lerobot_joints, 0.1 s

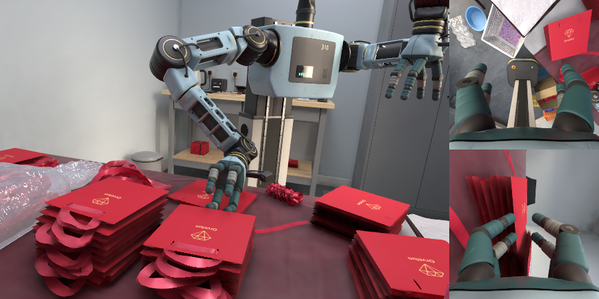R joints 34 80 -90 114 -31 -84 134, 426 -506 822, 73 -66 -17, 13 -12 99, 24, tips 19 -20 131, 19 20 131, -19 20 131, -19 -20 131. L joints 93 8 -73 77 -91 108 -21, 475 -14 1038, 0 0 -100, 0 -100 0, 112, tips 19 66 131, 19 -66 131, -19 -66 131, -19 66 131. Torso joints 658. Camera 893 -769 1057, -84 48 -25, 48 87 6
{"right_j1.pos": 34.3, "right_j2.pos": 80.3, "right_j3.pos": -90.2, "right_j4.pos": 113.5, "right_j5.pos": -30.9, "right_j6.pos": -84.4, "right_j7.pos": 133.7, "right_grip.pos": 22, "right_thumb_x.pos": 18.6, "right_thumb_y.pos": -20.4, "right_thumb_z.pos": 130.8, "right_index_x.pos": 18.6, "right_index_y.pos": 20.0, "right_index_z.pos": 130.9, "right_middle_x.pos": -18.6, "right_middle_y.pos": 20.0, "right_middle_z.pos": 130.6, "right_ring_x.pos": -18.6, "right_ring_y.pos": -20.0, "right_ring_z.pos": 130.6, "left_j1.pos": 93.0, "left_j2.pos": 8.3, "left_j3.pos": -73.2, "left_j4.pos": 77.4, "left_j5.pos": -90.8, "left_j6.pos": 107.5, "left_j7.pos": -20.5, "left_grip.pos": 100, "left_thumb_x.pos": 18.6, "left_thumb_y.pos": 66.1, "left_thumb_z.pos": 131.0, "left_index_x.pos": 18.6, "left_index_y.pos": -66.1, "left_index_z.pos": 131.0, "left_middle_x.pos": -18.6, "left_middle_y.pos": -66.1, "left_middle_z.pos": 131.0, "left_ring_x.pos": -18.6, "left_ring_y.pos": 66.2, "left_ring_z.pos": 131.0, "t1.pos": 658.0}

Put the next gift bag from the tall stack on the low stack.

{"right_j1.pos": 33.9, "right_j2.pos": 80.5, "right_j3.pos": -90.4, "right_j4.pos": 114.4, "right_j5.pos": -31.2, "right_j6.pos": -85.2, "right_j7.pos": 133.9, "right_grip.pos": 22, "right_thumb_x.pos": 18.6, "right_thumb_y.pos": -20.9, "right_thumb_z.pos": 130.8, "right_index_x.pos": 18.6, "right_index_y.pos": 19.9, "right_index_z.pos": 130.8, "right_middle_x.pos": -18.6, "right_middle_y.pos": 19.9, "right_middle_z.pos": 130.6, "right_ring_x.pos": -18.6, "right_ring_y.pos": -20.1, "right_ring_z.pos": 130.5, "left_j1.pos": 93.0, "left_j2.pos": 8.3, "left_j3.pos": -73.2, "left_j4.pos": 77.4, "left_j5.pos": -90.8, "left_j6.pos": 107.5, "left_j7.pos": -20.5, "left_grip.pos": 100, "left_thumb_x.pos": 18.6, "left_thumb_y.pos": 66.1, "left_thumb_z.pos": 131.0, "left_index_x.pos": 18.6, "left_index_y.pos": -66.1, "left_index_z.pos": 131.0, "left_middle_x.pos": -18.6, "left_middle_y.pos": -66.1, "left_middle_z.pos": 131.0, "left_ring_x.pos": -18.6, "left_ring_y.pos": 66.2, "left_ring_z.pos": 131.0, "t1.pos": 658.0}
